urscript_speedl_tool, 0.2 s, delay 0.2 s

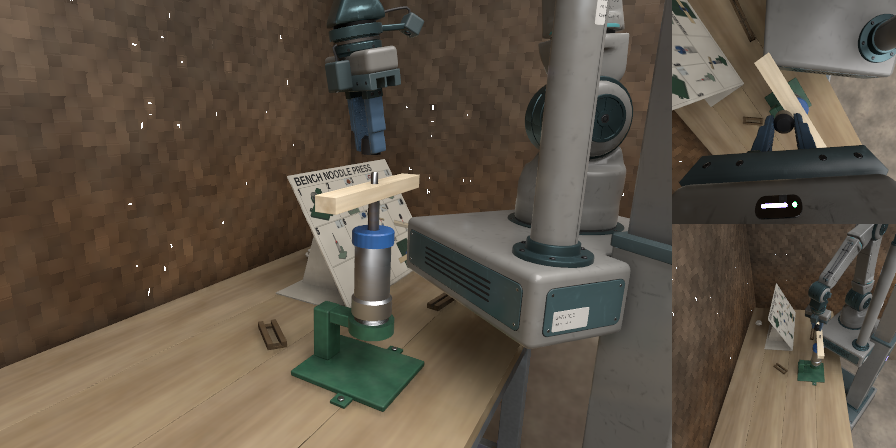R 48 41 646, 16 98 10, 49 1 -87, 27. Base. Camera 390, 0 24 97, 100 0 0

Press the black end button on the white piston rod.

speedl(in_tool([-0.004, 0.010, 0.027, 0.00, 0.00, 0.00]), a=5)
rq_move(255)
set_base([0.000, 0.000, 0.00])
